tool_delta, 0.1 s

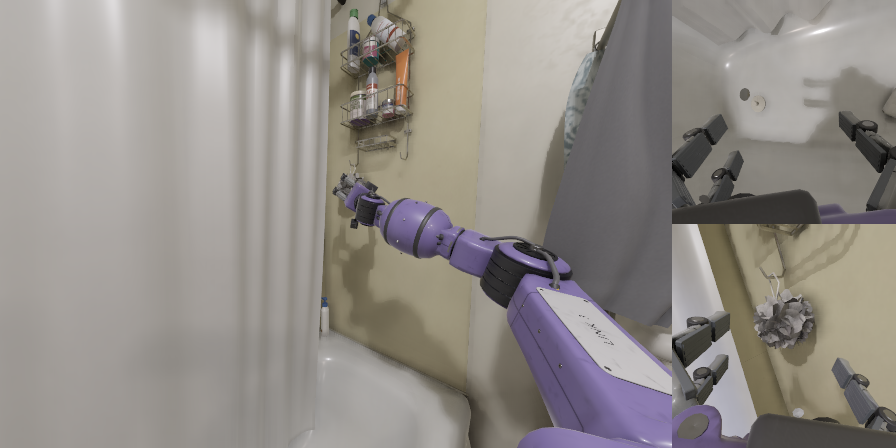R 76 -43 838, -6 -24 97, 86 49 17, 128. L -317 661 121, -55 83 0, 47 31 82, 128. Head -50 5. Camera 1024, 0 9 100, 100 0 0

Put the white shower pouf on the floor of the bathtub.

R500500500500500500500 L500500500
